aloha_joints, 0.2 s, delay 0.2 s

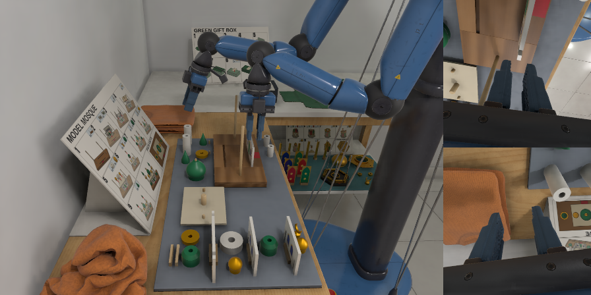R joints -6 19 81 2 -80 -4, 624 -155 128, 33 6 -94, -17 98 0, 40. L joints -25 3 106 -9 -111 112, 420 89 138, 3 15 -99, -100 0 -3, 19. Torso joints 785. Base. Camera 556 904 574, -4 -86 -51, -100 4 2
[-0.443, 0.057, 1.848, -0.153, -1.941, 1.961, 0.20, -0.100, 0.330, 1.420, 0.027, -1.403, -0.074, 0.42, 0.785, 0.000, 0.000, 0.000]

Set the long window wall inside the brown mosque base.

[-0.213, -0.145, 2.076, -0.189, -1.763, 1.736, 0.27, -0.100, 0.330, 1.419, 0.027, -1.403, -0.074, 0.42, 0.785, 0.000, 0.000, 0.000]
